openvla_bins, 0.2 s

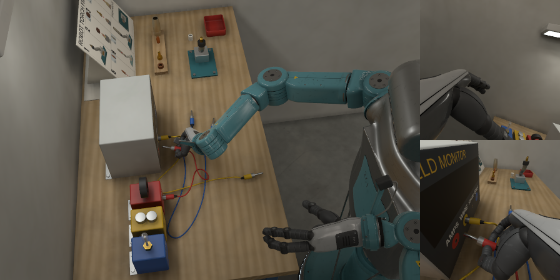R -105 36 1474, -55 54 63, 10 -71 69, 2, tips 19 34 106, 18 58 107, 7 45 63. L 154 154 889, -65 -17 74, 73 -40 55, 96, tips 15 12 123, 21 -106 124, 4 -106 125. Base. Camera 1244, -3 -59 -80

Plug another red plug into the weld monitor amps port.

127 128 128 128 128 119 0 128 128 128 128 128 128 128 128 128 128 128 128 128 128 128 255 128 128 128 128 128 128 128 128 128 128 128 128
